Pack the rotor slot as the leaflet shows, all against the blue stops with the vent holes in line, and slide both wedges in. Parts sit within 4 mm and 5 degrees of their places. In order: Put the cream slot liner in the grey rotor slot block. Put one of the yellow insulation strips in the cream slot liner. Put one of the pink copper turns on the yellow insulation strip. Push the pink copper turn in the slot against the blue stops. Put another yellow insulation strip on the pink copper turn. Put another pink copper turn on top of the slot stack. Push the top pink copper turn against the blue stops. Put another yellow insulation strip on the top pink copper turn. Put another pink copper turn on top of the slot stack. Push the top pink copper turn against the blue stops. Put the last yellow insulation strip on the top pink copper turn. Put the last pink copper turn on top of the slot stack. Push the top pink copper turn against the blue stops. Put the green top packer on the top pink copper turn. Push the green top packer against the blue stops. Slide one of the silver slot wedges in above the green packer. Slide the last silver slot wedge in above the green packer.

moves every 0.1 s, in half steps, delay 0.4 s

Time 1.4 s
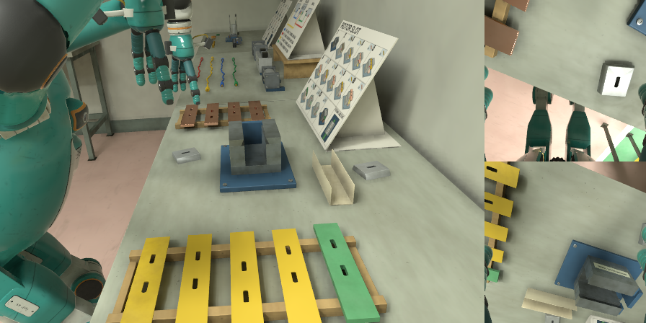C525 R459540409500600500458500591126t500425646i512574647m488574647e443513343 L458567497499600500542500409126t500575645i512426647m488426647e416519558

hold
L499500501
L496500504 B501500498
L494500509500498500500 B501499495
L493500513500496500500 B501498492
L489500514500496500500 B502498490
L486500517500496500500 B503498488
L485500521500494500500 B503498487
L483500523500494500500 B503497485
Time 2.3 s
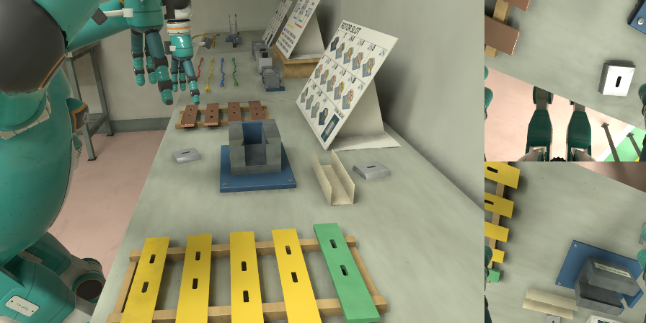C525 R459540409500600500458500591126t500425646i512574647m488574647e442513343 L458567497499600500542500409126t500575645i512426647m488426647e416519559

L480500523500494500500 B503497484
L480500526500492500500 B503497483
L482500527500492500500 B503497483
L480500526501494501500 B503497483
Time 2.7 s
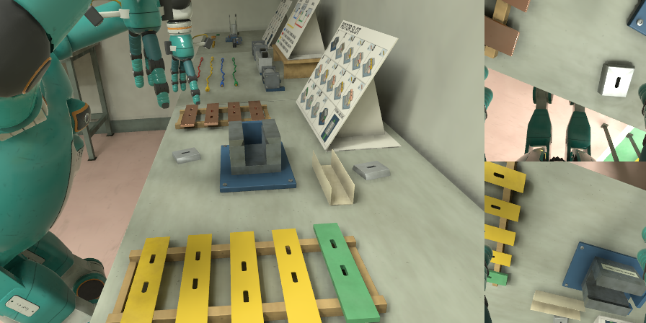C525 R459540405500600500462500592126t500425646i512574647m488574647e440513339 L458567497500600500542500409126t500575645i512426647m488426647e418519560

L480500526501494501500 B503497484
L482500524500494500500 B503497485
L485500521499494501500 B503497486
L486500520499494501500 B503498487
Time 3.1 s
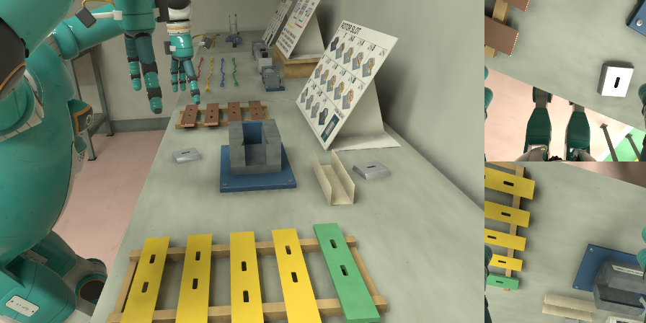C525 R458540399500600500466500594126t500425646i512574647m488574647e436513335 L458567497500600500543499410126t500575645i512426647m488426647e421519562

L487500516500496500500 B503498489
L489500514500498500500 B502498491
L493500510500498500500 B501499493
L494500506 B501500495
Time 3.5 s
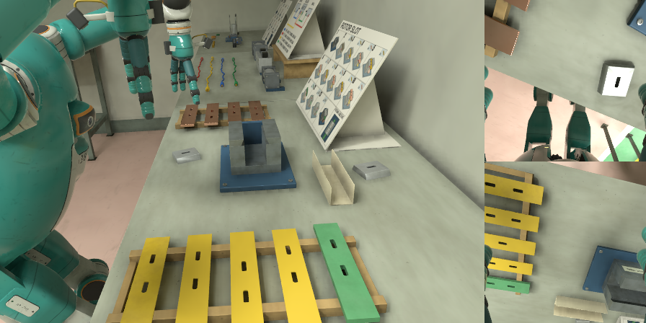C525 R458540394500600500471500596126t500425646i512574647m488574647e432513331 L458567497500600500542500409126t500575645i512426647m488426647e424519563

hold
hold
hold
hold
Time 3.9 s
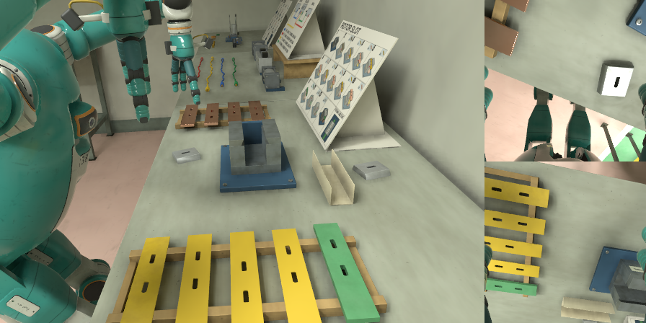C525 R457540390500600500474500596126t500425646i512574647m488574647e429513328 L458567497500600499542500409126t500575645i512426647m488426647e426519564

hold
hold
hold
hold
hold
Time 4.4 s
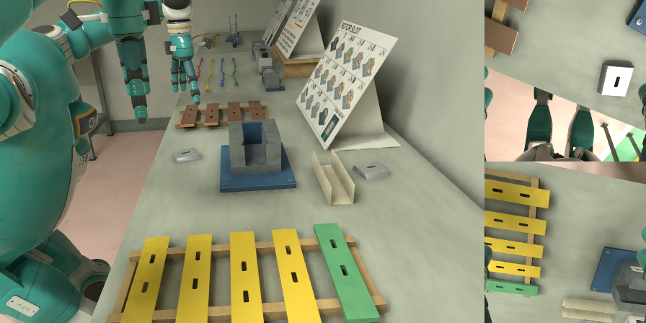C525 R457540390500600500474500597126t500425646i512574647m488574647e429513328 L458567497500600499542500409126t500575645i512426647m488426647e426519564

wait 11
R503500500
R508500500503498500500
R518500498508494500500
R530500498511492500500
R541500498514490500500e513524496
R551502497517486500500e521532498
R559504497518482498500e525536500
R568510497520480497500e528538503
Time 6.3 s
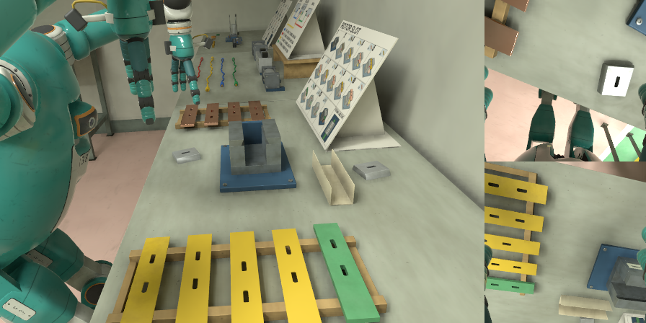C525 R460540390500600504471496596126t500425646i512574647m488574647e430514328 L458567497500600499542500409126t500575645i512426647m488426647e426519564

R578516498521476496500e535544507
R585524502518474496500e541544512
R589530507517472494500e545540520
R592538512516470493500e551540525
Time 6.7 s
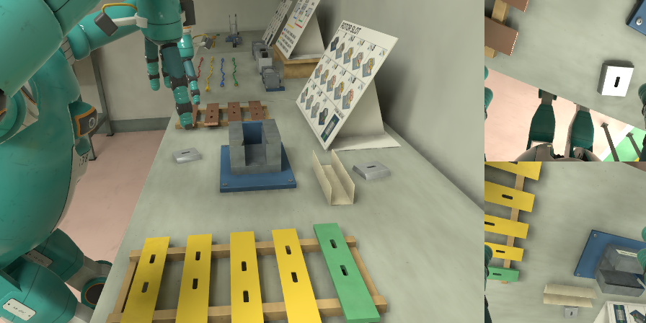C525 R471541390499599517460484590126t500425646i512574647m488574647e434520328 L458567497500600499542500409126t500575645i512426647m488426647e426519564

R592546518513468493500e555532535
R592550524508466491500e557528542
R589554529503462489500e557520548
R584554535499462487500e557512553
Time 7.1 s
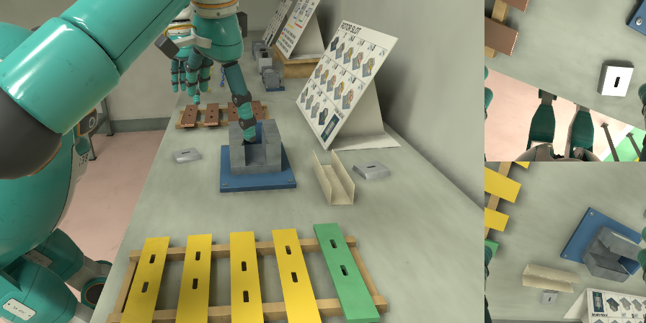C525 R492547392496595532440472575126t500425646i512574647m488574647e446531332 L458567497500600499542500409126t500575645i512426647m488426647e426519564

R578554538496462487500e551510556
R572550538491460486500e548502559
R565542536487460487500e547488563
R558538532484462487500e544488563
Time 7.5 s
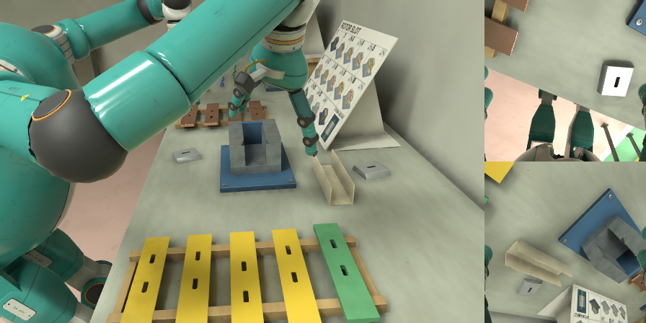C525 R509557397493594534422473557126t500425646i512574647m488574647e455536340 L458567497500600500542500409126t500575645i512426647m488426647e426519564

R554526528483464486500e534484559
R547520524480466486500e529480556
R541512518482468487500e523478551
R537506514483472489500e516480544
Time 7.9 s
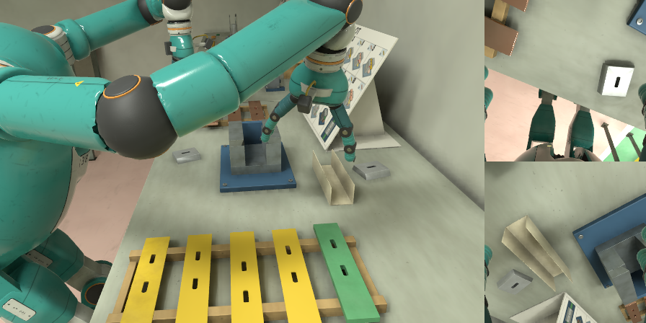C525 R524568405491596525407483533126t500425646i512574647m488574647e467536354 L458567497499600499542500409126t500575645i512426647m488426647e426519564

R530502510484478490500e516482538
R523498506487484493500e510484530
R516498504490488496500e504490521
R511494503493492496500
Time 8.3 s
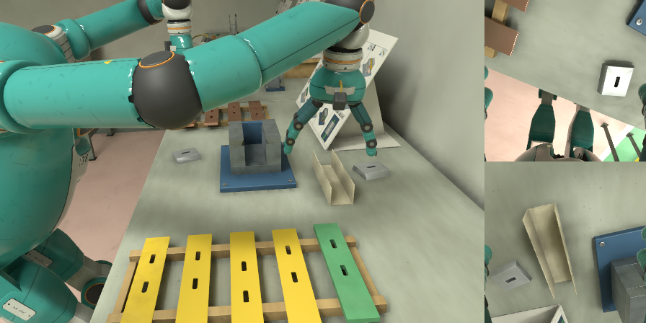C525 R535572410496600509400496507126t500425646i512574647m488574647e474531369 L458567497500600499542500409126t500575645i512426647m488426647e426519564

hold
hold
hold
L499500501500504500500t500499500i500501500m500501500
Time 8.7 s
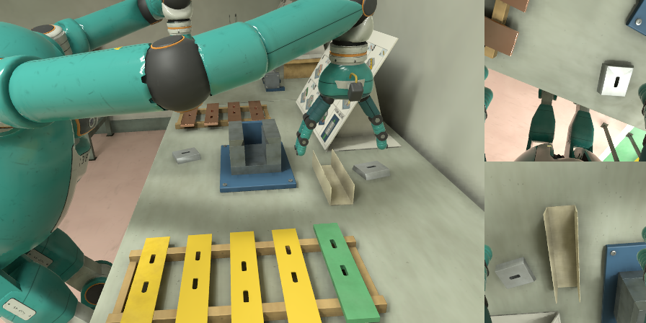C525 R539571411500600501400500498126t500425646i512574647m488574647e475529373 L458567497500600499542500409126t500575645i512426647m488426647e426518564

R500504500t500502500i500499500m500499500 L499502504500508500500t500498500
R500506500t500505502i500496501m500496501 L499504510500516500500t500495502i500504502m500504502
R500508500t500503500i500497500m500497500 L499504516500524500500t500497500i500503500m500503500
R500510500t500505501i500496501m500496501 L496506518500528500500t500495501i500504501m500504501
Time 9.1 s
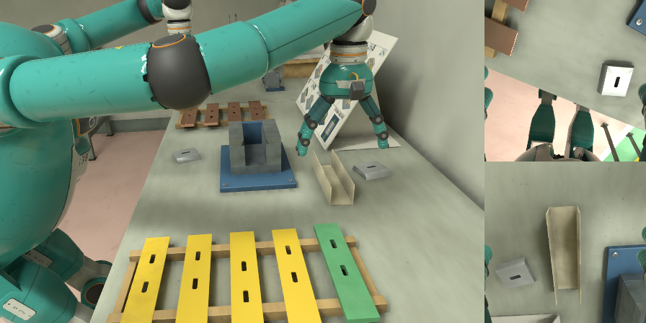C525 R539571411500600500400500497126t500425646i512574647m488574647e476528374 L458567497500600499542500409126t500575645i512426647m488426647e426519564

R499512501t500513503i500490503m500491503 L496506521500532500500t500487504i500510503m500510503
R500512503t500503499i500497499m500497499 L496506521500534500500t500497499i500503499m500503499
R501510501 L496508521500536500500
R501510501t500497498i500501498m500501498 L496508518500536500500t500503497
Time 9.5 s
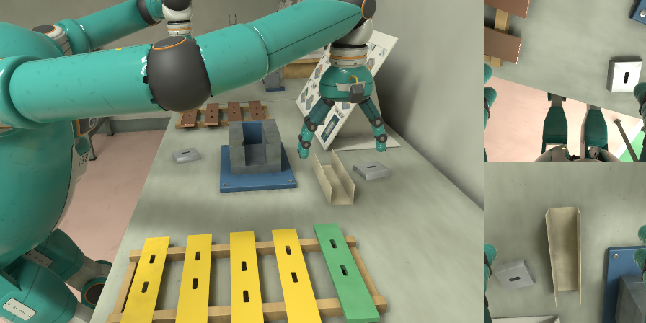C525 R539573411500600500400500497124t500429646i512570647m488570647e476529374 L457568499500600499528500404124t500571646i512430648m488430648e425520566

R500510500t500501499i500498499m500498499 L494508520500534500500t500500499i500502499m500502499
R500512500t500503500i500496500m500496500 L496506521500534500500t500497500i500504500m500504500
R500512500t500504500i500496500m500496500 L496508521500534500500t500495500i500504500m500504500
R501512501t500504500i500496500m500496500 L496508521500534500500i500504500m500504500
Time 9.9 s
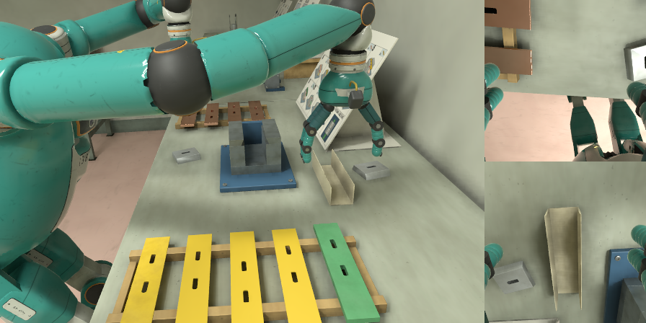C525 R539575411500600500400500497115t500434646i512566647m488566647e476530374 L456569504499600499503499400114t500566646i512435647m488435647e422522569

R501512501i500496500m500496500 L496506521501534499500i500504500m500504500
R500512500i500496500m500496500 L497506523501534499500t500498500i500504500m500504500
R500512500t500502500i500495500m500496500 L497506523500534500500t500494500i500504500m500504500
R500510500t500502500i500495500m500495500 L497508520500534500500t500497500i500504500m500504500
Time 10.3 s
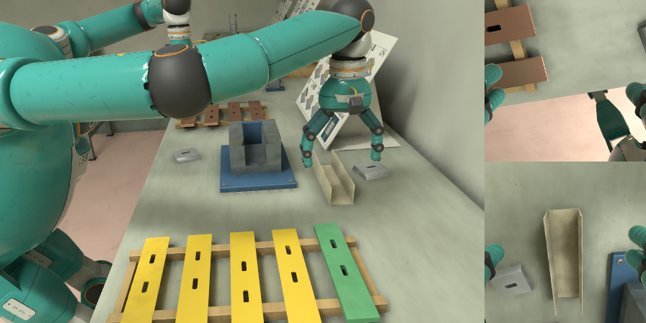C525 R539577411500600500400500497108t500437646i512562647m488562647e476531373 L455571508499600499477499403107t500563646i512438647m488438647e419524573

R500512500t500507500i500495500m500495500 L496506518500536500500t500494500i500504500m500504500e483502514
R500512500t500503500i500495500m500495500 L496506518500534500500t500499500i500505500m500505500e482496513
R500510500t500506500i500495500m500495500 L497506520501534501500t500494500i500505500m500505500e486504511
R501506501t500502500i500495500m500495500 L499506521500534500500t500493500i500505500m500505500e485504510
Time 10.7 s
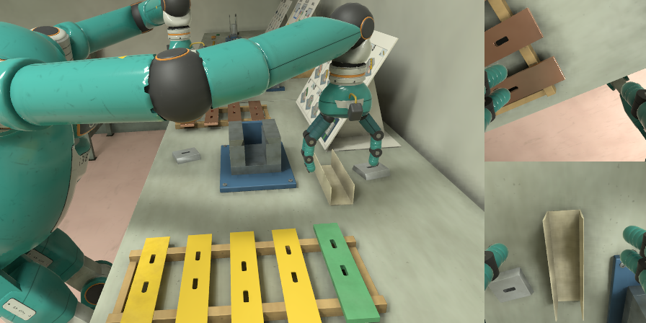C525 R539580411500600500400500497100t500440646i512557647m488557647e476532373 L454572513500600500453500412098t500558646i512443647m488443647e416526576

R500516503t500506499i500495500m500495500 L496512521500534500500t500494500i500505500m500505500
R500510503t500502499m500496500 L496506521500534500500t500494500i500505500m500505500
R499516499t500506500i500495500m500495500 L496508521501536501500i500505500m500505500
R500516500t500503500i500495500m500495500 L499506521500536500500t500495500i500505500m500505500
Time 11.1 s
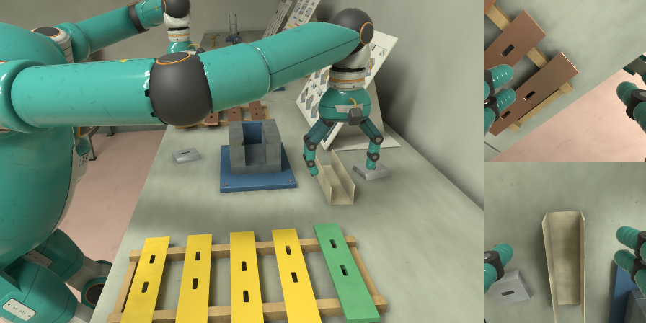C525 R539582411500600500400500497089t500446646i512551647m488552647e476534373 L453574517500600500431500427089t500554646i512448647m488448647e412526578

R500520500t500507500i500495500m500495500 L496508521500534500500i500505500m500505500
R500524500t500503500i500496500m500495500 L496508521500534500500t500499500i500505500m500505500
R500524500t500506500i500495500m500495500 L497506523500534500500t500496500i500505500m500505500
R500524500t500502500m500496500 L497508523500534500500t500498500i500505500m500505500
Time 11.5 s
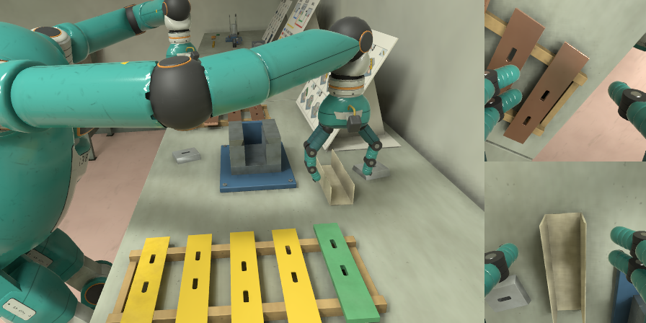C525 R539586412500600500400500497077t500451646i512545647m488545647e476535373 L453575523500600500413500451075t500546646i512454647m488454647e408528581

R500520500t500504500i500497500m500497500 L497508520500534500500t500496500i500505500m500505500
R500514500i500498500m500498500 L496508518500530500500t500496500i500505500m500505500
R500508500t500509499i500493499m500493499 L496506516500526500500t500495500i500504500m500504500
R500504500t500503500i500499500m500499500 L496504510500520500500t500495500i500503500m500503500
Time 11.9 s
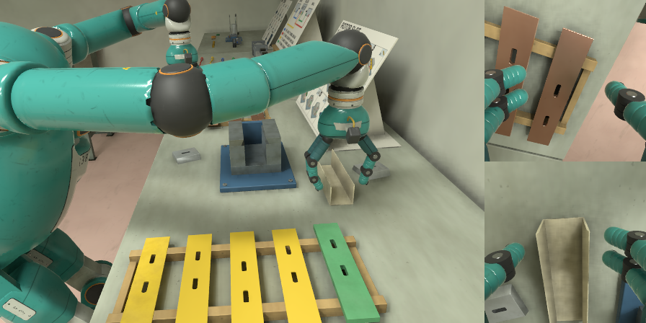C525 R539590412500600500400500497068t500456646i512541647m488541647e476537372 L452577527500600500404500472067t500543646i512459647m488459647e405529583

Rt500506500i500496500m500496500 L497502506500512500500t500495499i500504499m500504499
Rt500498500i500503500m500502500 Lt500489498i500509499m500509499
Ri500502500m500502500 Lt500499500i500501500m500501500
Li500498501m500498501
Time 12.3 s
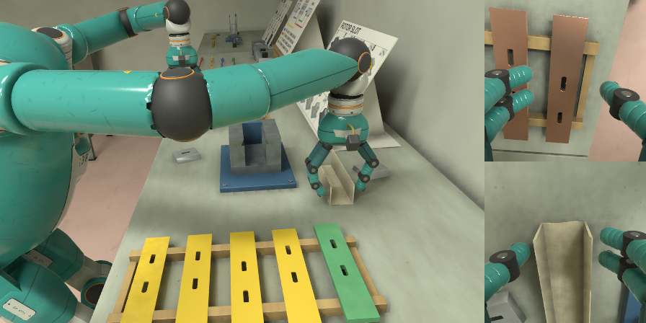C525 R540593412500600500400500497056t500462645i512535646m488536646e476539372 L451579531500600500400500494057t500538646i512464647m488464647e401530585

Rt500499500
Rt500504500i500496500m500496500
Rt500512500i500489500m500489500 Li500499500m500499500
Rt500504500i500497500m500497500
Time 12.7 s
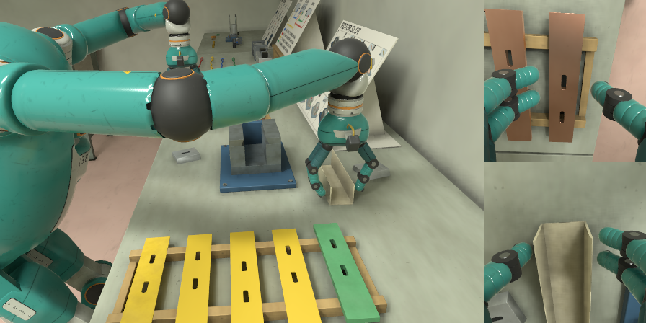C525 R540593411500600500400500497059t500461645i512537646m488537646e476539372 L451579531500600500400500496049t500534645i512468646m488468646e400530585

Rt500502500i500498500m500498500
Rt500501500i500499500m500499500
Rt500507499i500495499m500495499
Rt500503500i500497500m500497500
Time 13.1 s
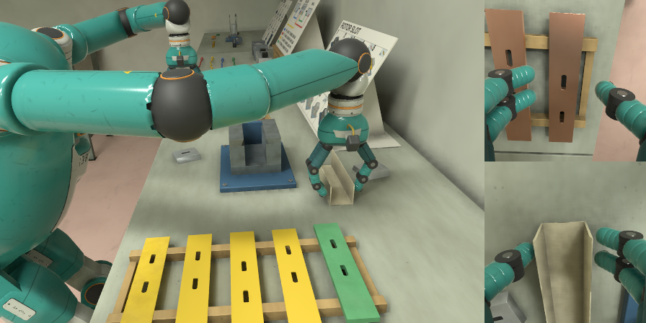C525 R540593411500600500400500497048t500467645i512532647m488532647e476539372 L451579531500600500400500496052t500535646i512466647m488466647e400530585

Ri500499500m500499500
Rt500505499i500496499m500496499
Rt500511497i500491498m500492498
Rt500513497i500490498m500490498
Ri500490498m500490498
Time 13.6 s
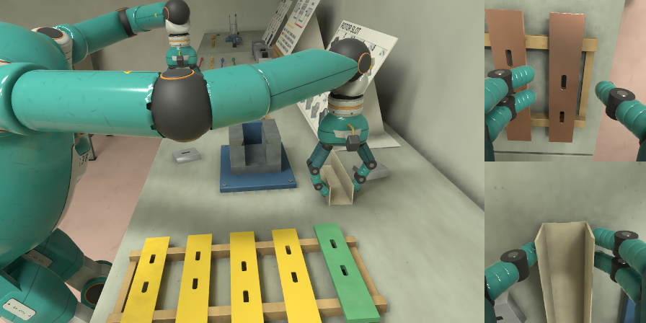C525 R540593411500600500400500497042t500471645i512529646m488529646e476539372 L451579531500600500400500496053t500535646i512466647m488466647e400530585

Rt500512497i500490498m500490498
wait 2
R500494500
R501488501
R500476503
R499466501
R499454501
R497450500
R499450499
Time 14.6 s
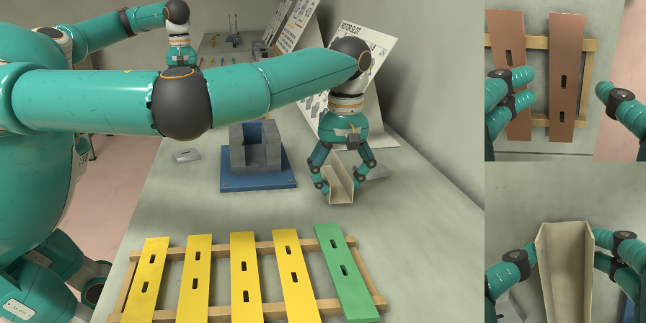C525 R540591412500600500400500497040t500471645i512529646m488529646e476537373 L451579531500600500400500496053t500535646i512466647m488466647e400530585

R501450499
R501448499
R499450501
R494456503
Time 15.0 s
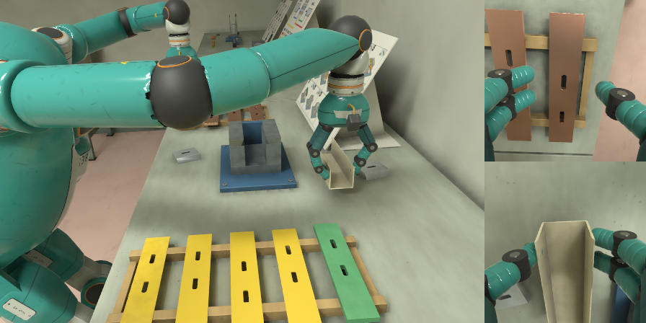C525 R539583412500600500400500497040t500471645i512529646m488529646e476534373 L451579531500600500400500496053t500535646i512466647m488466647e400530585

R487462510
R475470517
R463478523
R452488526
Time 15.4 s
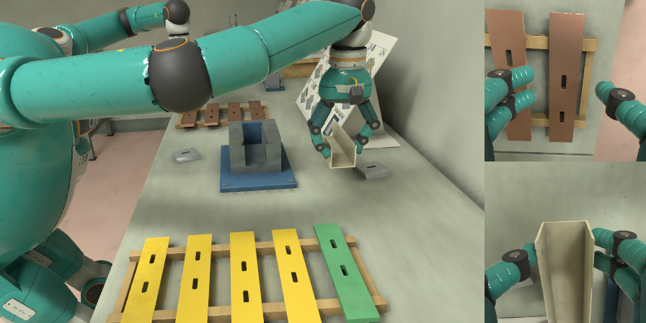C525 R539571412500600500400500497040t500471645i512529646m488529646e476528375 L451579531500600500400500496053t500535646i512466647m488466647e400530585

R445496530
R444502531
R442502533
R444500531
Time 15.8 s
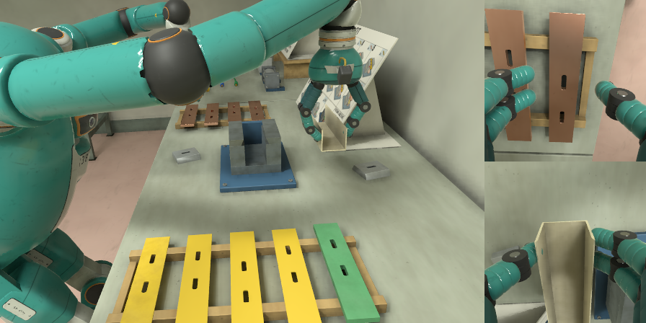C525 R534565415500600500400500497040t500471645i512529646m488529646e475526373 L451579531500600500400500496053t500535646i512466647m488466647e400530585

R445500530501498501500
R444500531
R445500533
R449504526
